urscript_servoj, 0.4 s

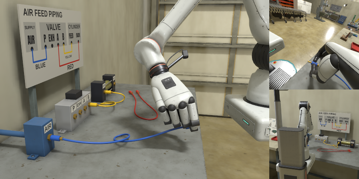R joints -6 23 118 17 79 -134, 393 165 911, -34 -6 -94, -16 99 0, 0, tips 24 51 154, 26 80 156, 9 64 89, -14 60 80, -31 59 72. Torso joints 543. Camera 588 891 1232, -2 -97 -26, -100 2 1
servoj([-0.1089, 0.3950, 2.0631, 0.2977, 1.3792, -2.3310])
rq_move(255)
set_thumb([0.024, 0.051, 0.154])
set_index([0.026, 0.080, 0.156])
set_middle([0.009, 0.064, 0.089])
set_ring([-0.014, 0.060, 0.080])
set_little([-0.031, 0.059, 0.072])
set_torso([0.543])

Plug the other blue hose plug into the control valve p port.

servoj([-0.0940, 0.3813, 2.0174, 0.2925, 1.2410, -1.8592])
rq_move(254)
set_thumb([0.026, 0.066, 0.147])
set_index([0.028, 0.066, 0.149])
set_ring([-0.015, 0.061, 0.080])
set_little([-0.030, 0.059, 0.072])
